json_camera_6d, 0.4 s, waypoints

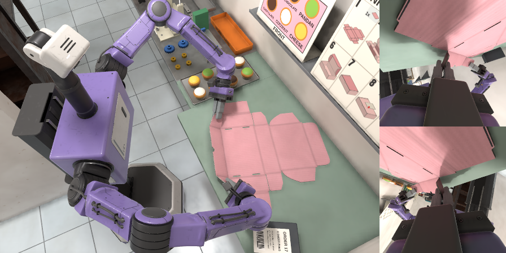R 141 208 995, -27 -24 93, -54 84 6, 9. L 116 -46 1153, -15 97 18, 66 23 -71, 9. Base. Camera 1018, -8 -52 -85
{"right": {"position": [0.141, 0.208, 0.995], "rotation": [0.797, 0.490, 0.353, -0.543, 0.837, 0.063], "gripper": 0.009}, "left": {"position": [0.116, -0.046, 1.153], "rotation": [0.733, -0.010, 0.680, 0.663, 0.233, -0.711], "gripper": 0.009}, "base": [0.000, 0.000, 0.000]}

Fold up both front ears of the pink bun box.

{"right": {"position": [0.124, 0.224, 1.012], "rotation": [0.214, 0.902, 0.376, -0.968, 0.247, -0.041], "gripper": 0.000}, "left": {"position": [0.121, -0.051, 1.180], "rotation": [0.152, -0.080, 0.985, 0.981, 0.134, -0.140], "gripper": 0.000}, "base": [0.000, 0.000, 0.000]}
